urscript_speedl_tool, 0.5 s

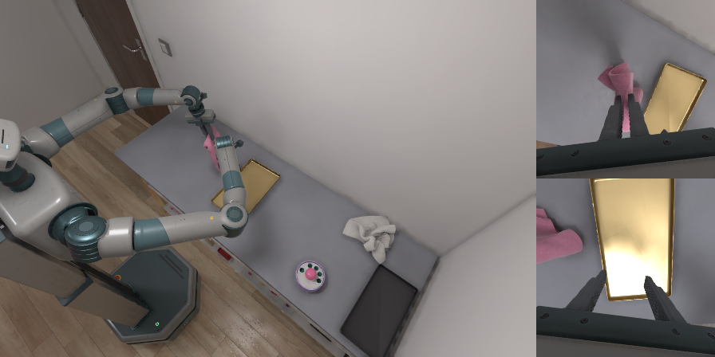R -192 1144 770, 0 100 0, 65 0 -76, 73. L -306 1068 977, 15 99 -2, 98 -15 -13, 11. Base. Camera 1283, -1 83 56, 100 1 0

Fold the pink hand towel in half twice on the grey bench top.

speedl(in_tool([0.000, 0.000, 0.000, 0.00, 0.00, 0.00]), a=5) # right
rq_move(109) # right
speedl(in_tool([0.026, 0.024, -0.016, 0.00, 0.11, -0.58]), a=5) # left
rq_move(242) # left
set_base([0.000, 0.000, 0.000])
